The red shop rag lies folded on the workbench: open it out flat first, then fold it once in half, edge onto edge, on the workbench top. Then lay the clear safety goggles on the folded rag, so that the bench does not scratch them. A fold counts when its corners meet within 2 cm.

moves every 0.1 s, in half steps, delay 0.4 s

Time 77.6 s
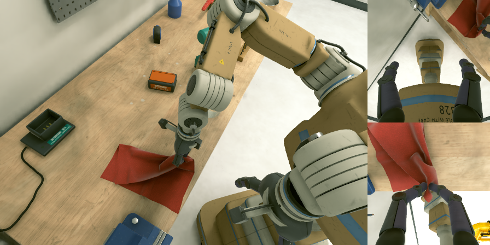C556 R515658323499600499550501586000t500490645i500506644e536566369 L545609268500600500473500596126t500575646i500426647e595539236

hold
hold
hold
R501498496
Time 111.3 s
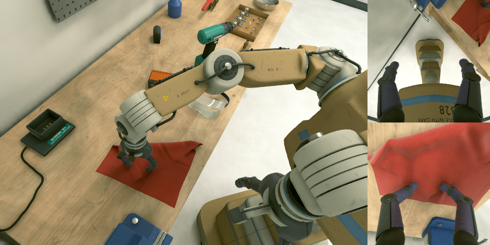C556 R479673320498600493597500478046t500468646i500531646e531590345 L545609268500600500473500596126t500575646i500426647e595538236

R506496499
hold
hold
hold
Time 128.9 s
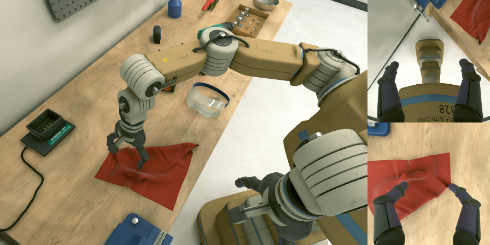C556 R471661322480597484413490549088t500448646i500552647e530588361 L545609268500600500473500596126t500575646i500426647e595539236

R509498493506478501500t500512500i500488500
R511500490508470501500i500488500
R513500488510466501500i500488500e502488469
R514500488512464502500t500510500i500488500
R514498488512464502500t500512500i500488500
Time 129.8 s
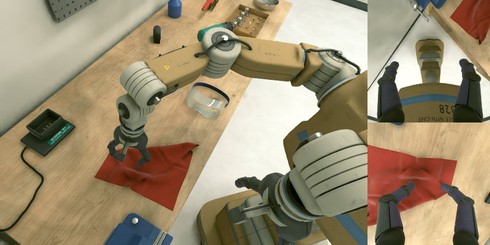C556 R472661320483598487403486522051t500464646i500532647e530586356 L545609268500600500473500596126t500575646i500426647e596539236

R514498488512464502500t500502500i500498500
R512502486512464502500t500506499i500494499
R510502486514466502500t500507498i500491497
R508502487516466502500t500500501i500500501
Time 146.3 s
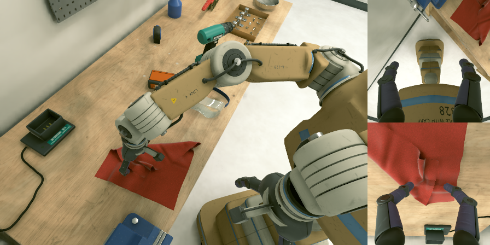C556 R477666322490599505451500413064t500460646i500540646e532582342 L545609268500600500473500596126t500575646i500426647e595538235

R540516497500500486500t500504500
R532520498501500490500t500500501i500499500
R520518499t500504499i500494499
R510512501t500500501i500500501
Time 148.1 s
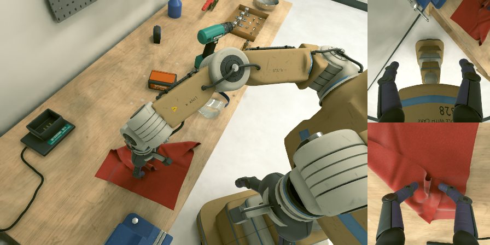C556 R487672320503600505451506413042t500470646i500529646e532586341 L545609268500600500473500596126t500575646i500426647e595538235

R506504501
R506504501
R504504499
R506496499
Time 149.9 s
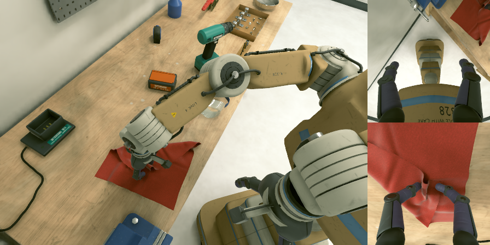C556 R486674319503600505451506413029t500477645i500522646e533588339 L545609268500600500473500596126t500575646i500426647e595538235

R503498495t500503499i500495499
R503496495t500499502i500503503
R503496495t500500503i500503504
R504496497t500501502i500501503
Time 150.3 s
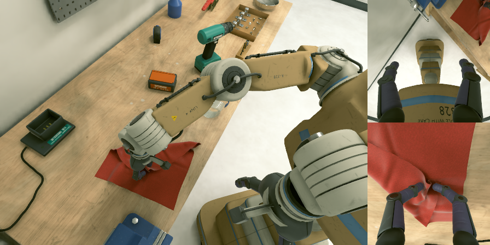C556 R486674318503600505451506413014t500483644i500513644e533588337 L545609268500600500473500596126t500575646i500426647e595538235

R504496497t500504500i500497501
R503496495t500506500i500495500
R503498495i500495500
R506498497498500500500t500505500i500495500
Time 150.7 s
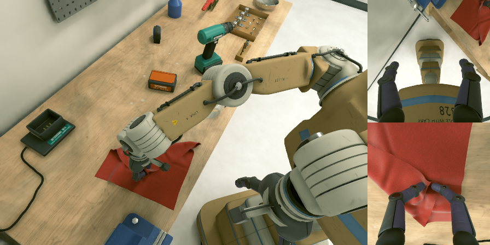C556 R485674317503600505451506413013t500484646i500513646e534590335 L545609268500600500473500596126t500575646i500426647e595538235

Rt500505500i500495500
Rt500506500i500494500
Rt500506500i500494500
Rt500507499i500493499
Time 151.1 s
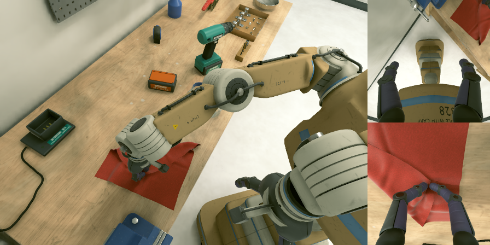C556 R484674316503600505451506413002t500490646i500509647e534591333 L545609268500600500473500596126t500575646i500426647e595538235

R504498499t500506497i500491496
Rt500509495i500485493
Rt500512494i500482491
hold
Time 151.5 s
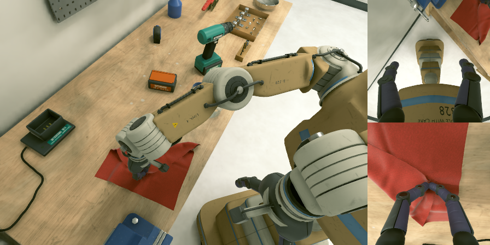C556 R484674316503600504451505413000t500494647i500506648e534590333 L545609268500600500473500596126t500575646i500426647e595538235

hold
hold
hold
R508498503502500500500t500510495i500484492
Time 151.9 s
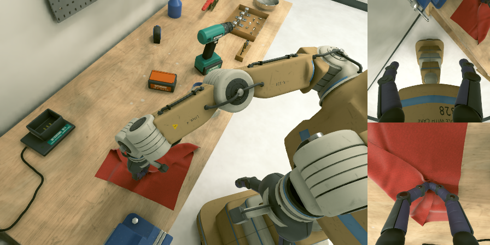C556 R484674316503600504451505413000t500495647i500506648e534591333 L545609268500600500473500596126t500575646i500426647e595538235

R509500505t500505497i500491495
R509500507t500494499i500504498
R509498509t500496499i500503498
R509498509t500487500i500512499
R509496507t500492500i500508500
R509496507t500491500i500510500
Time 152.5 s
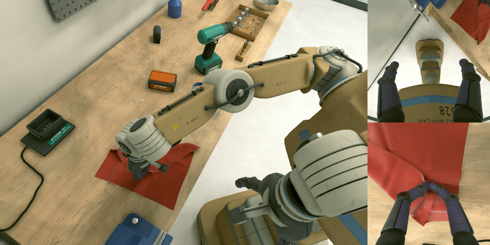C556 R484674316503600505451506413000t500494646i500506648e535591332 L545609268500600500473500596126t500575646i500426647e595538235

R509496507t500495500i500508500
R511496507t500494500i500508500
R511496507i500507500
Ri500503500
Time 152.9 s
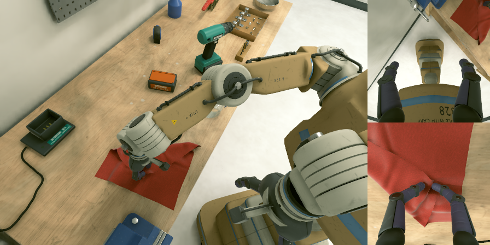C556 R485674318503600505451506413015t500483646i500515646e534590335 L545609268500600500473500596126t500575646i500426647e595538235

hold
hold
R508502501496502503500
R508500501491502505500
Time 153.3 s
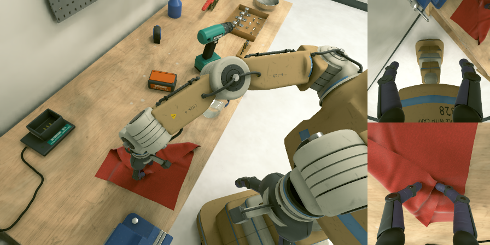C556 R486674319503600505451506413030t500477646i500523646e533588338 L545609268500600500473500596126t500575646i500426647e595538235

R506500501489500508500i500500501
R504500501491500505500t500504499i500495499
R504498499494500503500t500510497i500486496
Rt500515495i500480493
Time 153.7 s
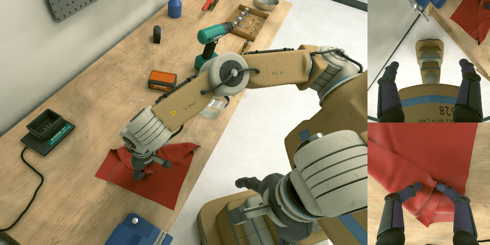C556 R486674319502600503451503413030t500476646i500523646e532588340 L545609268500600500473500596126t500575646i500426647e595538235

Rt500509497i500488496
Rt500503500i500497500
Rt500499502i500503503
Rt500498502i500505503
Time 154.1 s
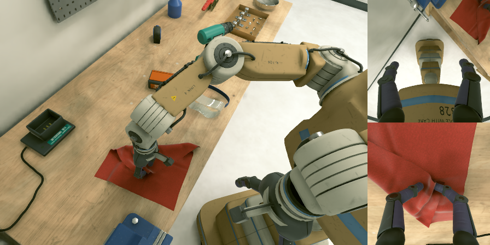C556 R486674319498600498451497413015t500483644i500514644e531586350 L545609268500600500473500596126t500575646i500426647e595538235

Rt500498502i500504503
Ri500503502
Ri500502501
Rt500499501
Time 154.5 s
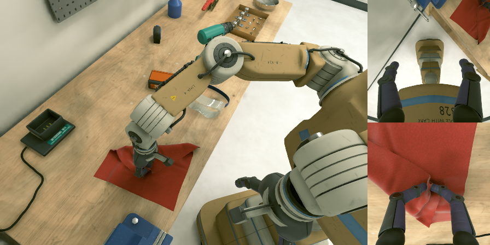C556 R486674319498600497451497413004t500488643i500509643e531586350 L545609268500600500473500596126t500575646i500426647e595538235

R506496501t500502500i500498499
R506496503t500505498i500492497
Rt500506498i500491497
R504496501i500492497
Rt500504499i500494498
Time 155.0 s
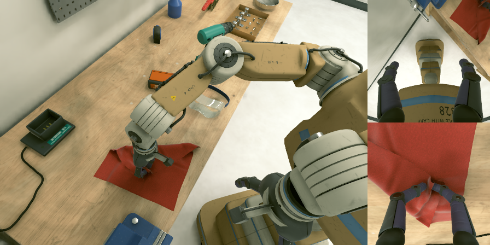C556 R486674319498600497451497413008t500487645i500513645e531586350 L545609268500600500473500596126t500575646i500426647e595538235

hold
Rt500505499
Ri500493498
hold
Rt500505498i500492497
Rt500506498
R504494499i500492497
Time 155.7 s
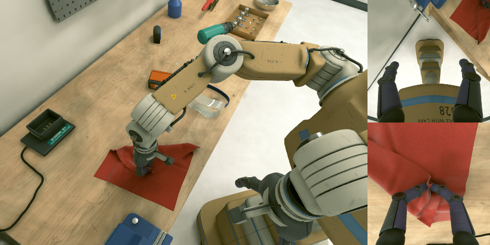C556 R486674320498600497451497413000t500491645i500508644e530586351 L545609268500600500473500596126t500575646i500426647e595538235

R505488503500504500500
R503480508502510500500t500506497i500491496
R504472512502514500500
R502466514502518498500t500507497
R501464520501522496500
R501464524499526496500
R500466530495530495500
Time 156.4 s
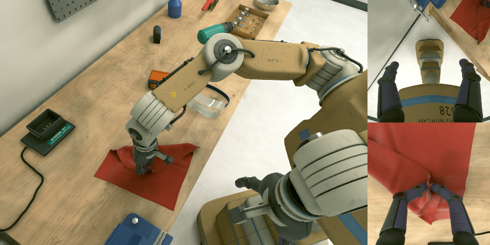C556 R486672320498600498448497415000t500492645i500508645e531585351 L545609268500600500473500596126t500575646i500426647e595538235

R499470535493532491500e500488514
R497472539491534491500e502486516
R497472539491534491500e501490520
R499474536491532491500e500494518
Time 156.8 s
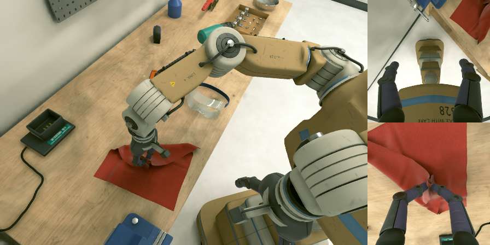C556 R486665324500600498435499424000t500492645i500508645e531582353 L545609268500600500473500596126t500575646i500426647e595538235

R500478530491528491500
R503484522493522495500
R504490512497512496500
hold
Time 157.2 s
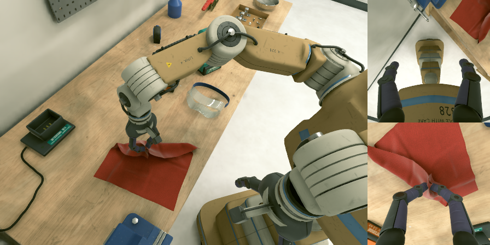C556 R484660332505599491418499442000t500492645i500508645e531579359 L545609268500600500473500596126t500575646i500426647e595538235

R506496499
hold
hold
hold
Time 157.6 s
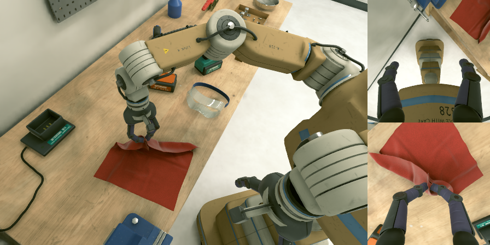C556 R484657337508599485410500456000t500492645i500508645e531578362 L545609268500600500473500596126t500575646i500426647e595538235

hold
R505498505496504501500
R504498514494510499500
R504500526490516497500
R503502536486522498500
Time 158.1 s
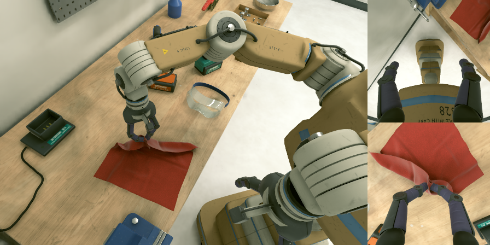C556 R484657337508599485410500456000t500492645i500508645e531578361 L545609268500600500473500596126t500575646i500426647e595538235

R504502542481526497500
R502502544479528495500
R502502544479528495500
R500502546479528497500
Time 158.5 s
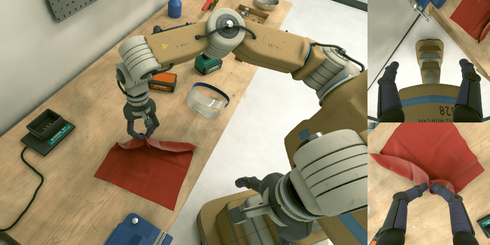C556 R483657340508598480407499462000t500492645i500508645e532579366 L545609268500600500473500596126t500575646i500426647e595538235

R502504546479528497500
R504506544479526497500
R505510540482522498500
R505514538484520500500
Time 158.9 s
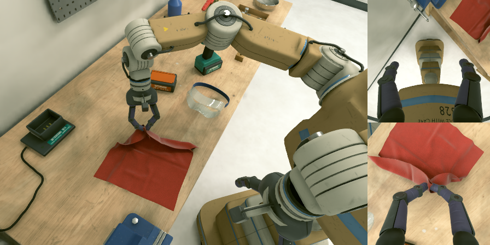C556 R483658349505594465402498482000t500492645i500508645e534582380 L545609268500600500473500596126t500575646i500426647e595538235

R507518537484518500500
R509520535484518502500e527526547
R509520535484518502500e528524545
R507518535484516502500
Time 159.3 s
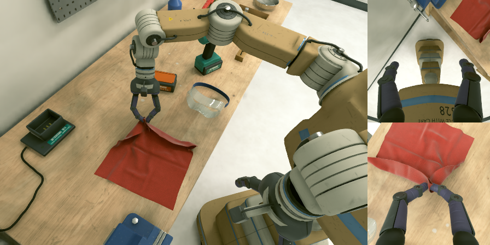C556 R482660359499587451400499500000t500492645i500508645e538587392 L545609268500600500473500596126t500575646i500426647e595538235

R507518535484516502500
R506516531486514504500
R507510523490510503500
R506506513494508501500
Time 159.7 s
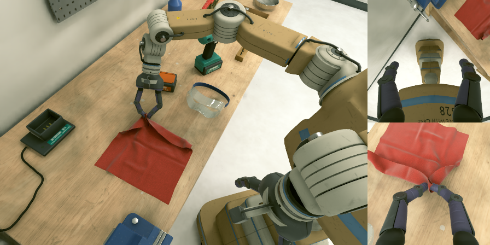C556 R483664366491581442401499514000t500492645i500508645e544593402 L545609268500600500473500596126t500575646i500426647e595538235

hold
R504498501
hold
hold
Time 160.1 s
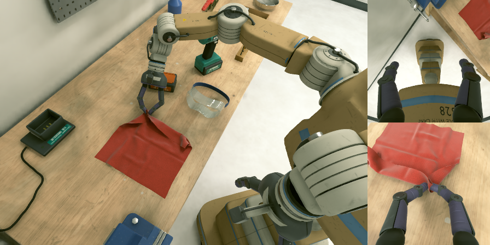C556 R483668373484575436403499523000t500492645i500508645e549597408 L545609268500600500473500596126t500575646i500426647e595538235

hold
hold
R503496495
R503496494
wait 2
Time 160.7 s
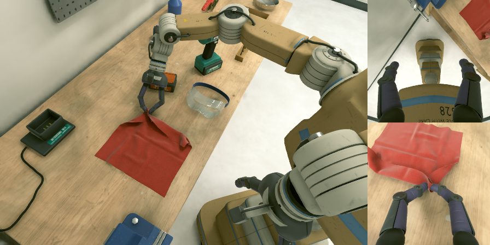C556 R483669374483574435403500525000t500492645i500508645e549598408 L545609268500600500473500596126t500575646i500426647e595538235

hold
R504498499498500500500
R505502503
R505506507496500503500
R508508511494500503500
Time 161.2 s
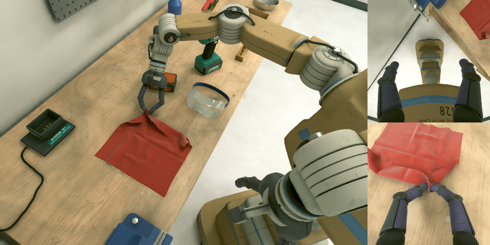C556 R483669374483575436403500525000t500492645i500508645e549598408 L545609268500600500473500596126t500575646i500426647e595538235

R510510515492502503500
R508510515492502503500
R507508509
R505504503498500500500
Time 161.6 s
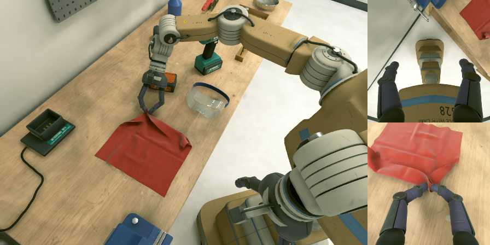C556 R483670375482573434403500525000t500492645i500508645e549599408 L545609268500600500473500596126t500575646i500426647e595538235

R504500501
hold
hold
hold
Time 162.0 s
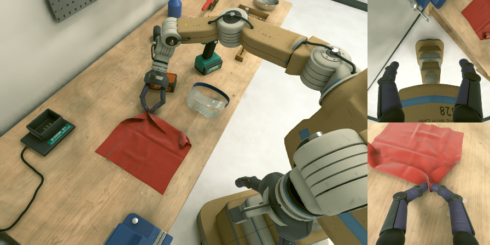C556 R484673378481570431403499526000t500492645i500508645e550601408 L545609268500600500473500596126t500575646i500426647e595538235

hold
Rt500504498i500493497
Rt500497500i500501500
Rt500488501i500511501
Rt500486501i500515502
Rt500489501
hold
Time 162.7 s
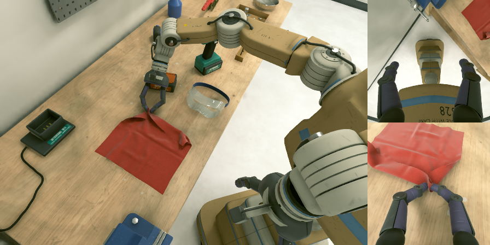C556 R484673378481570431403500526000t500491645i500508645e549601408 L545609268500600500473500596126t500575646i500426647e595538235

hold
hold
hold
hold
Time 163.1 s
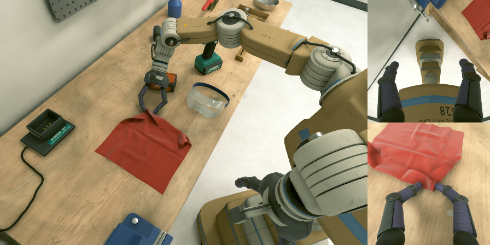C556 R484673378481570431403500526027t500477646i500521647e549601408 L545609268500600500473500596126t500575646i500426647e595538235

R506490497
R506482499
R506466501
R505450503
R506444501502496502500
R509448495505490503500
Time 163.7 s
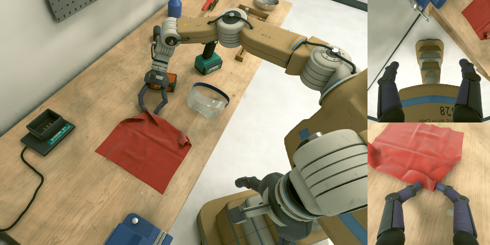C556 R484672378481570431403500526030t500476646i500523647e550601408 L545609268500600500473500596126t500575646i500426647e595538235

R508460487511482505500
R509474477515476506500
R508480471519470507500
R510484470521468507500
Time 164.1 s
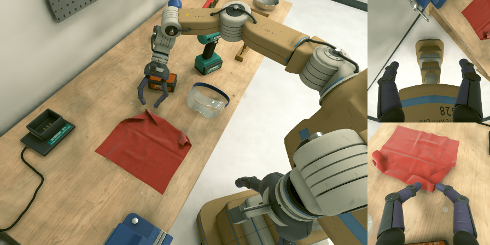C556 R484663379482570431403498524030t500476646i500523647e550597409 L545609268500600500473500596126t500575646i500426647e595538235

R512486472521468507500
R512488470519468507500
R512488470519468507500
R512486470521468509500
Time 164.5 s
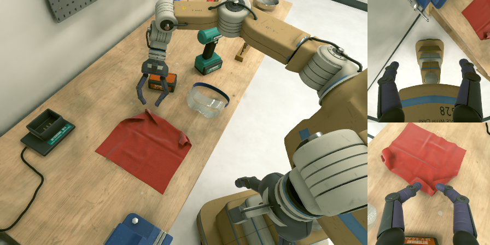C556 R485658375490577437400492505030t500476646i500523647e547590406 L545609268500600500473500596126t500575646i500426647e595538235

R510486470521470509500
R510486470519470507500
R512486472519468507500
R512486472519468509500
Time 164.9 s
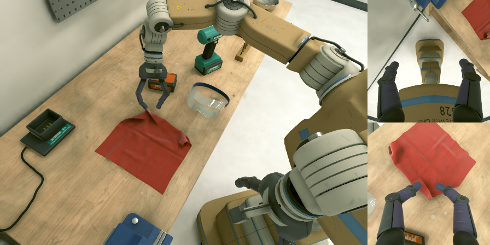C556 R487656370499585448403487480030t500476646i500523647e543585400 L545609268500600500473500596126t500575646i500426647e595538235

R512488470521470509500e489474467
R510488470521470507500e489474463
R510486470519468507500e488474459
R510486472519468509500
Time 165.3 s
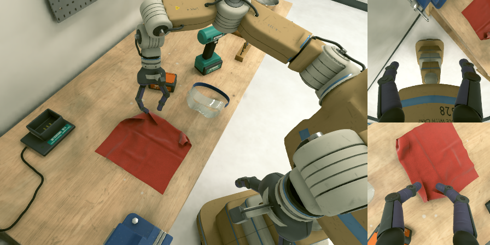C556 R488654365504592462411486456030t500476646i500523647e541579394 L545609268500600500473500596126t500575646i500426647e595538235

R512488472519468509500
R512486470521468509500
R512488472521470507500
R510488472519472507500
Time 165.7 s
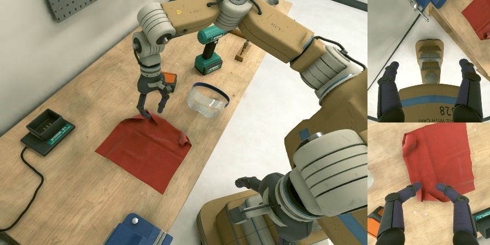C556 R490652359506597477424489436030t500476646i500523647e539574388 L545609268500600500473500596126t500575646i500426647e595538235

R509490479515476506500
R508492485511482505500
R507494491506490503500
hold
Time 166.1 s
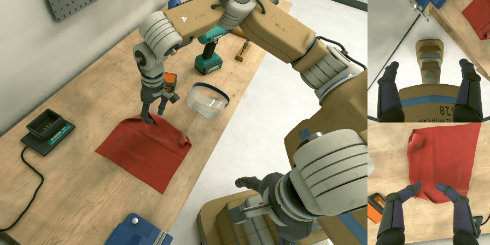C556 R491650354503600493442496419030t500476646i500523647e538569382 L545609268500600500473500596126t500575646i500426647e595538235

R504496497
hold
hold
R511504488500502500500t500505500i500495500
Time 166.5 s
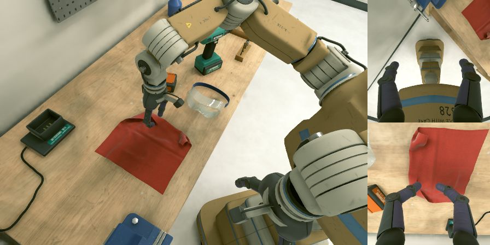C556 R492649351500600500451500413030t500476646i500523647e538566378 L545609268500600500473500596126t500575646i500426647e595538235

R519512475500504500500
R528524458500510500500t500505500i500495500
R538532442502514500500t500505500i500495500
R545538433502514500500t500505499i500493498
R547544431502514500500t500515494i500478491e485522468
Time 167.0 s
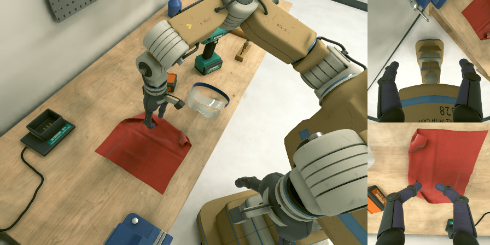C556 R493650350501600500450500413025t500479646i500521647e538567378 L545609268500600500473500596126t500575646i500426647e595538235

R540546440500514500500t500506498i500491497e487520467
R532546453500512500500t500512495i500483492e486530472
R522546473t500494503i500509504e487534482
R515542490e493526491
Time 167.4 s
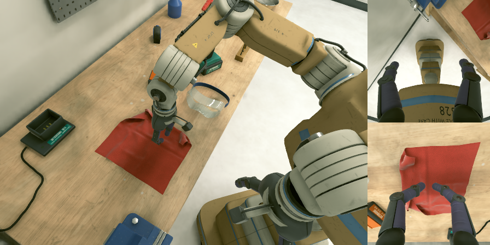C556 R500658338501600501442501418010t500486645i500513646e535570375 L545609268500600500473500596126t500575646i500426647e595538235

R512534502e496520499
R514522510e497518510
R516512516
R517504518
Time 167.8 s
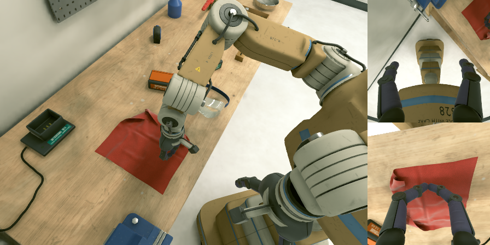C556 R506669330501600502437502422001t500490645i500507644e533576369 L545609268500600500473500596126t500575646i500426647e595538235

R514498516
R512496511500502500500
hold
hold
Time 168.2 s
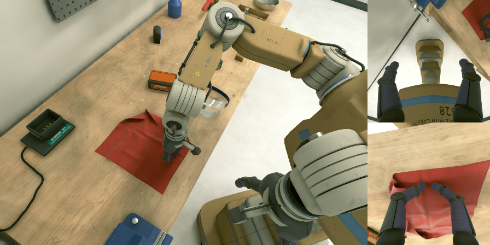C556 R508673332501600502437502422011t500486646i500513646e532579371 L545609268500600500473500596126t500575646i500426647e595538235

hold
hold
R502498500
R502498502
hold
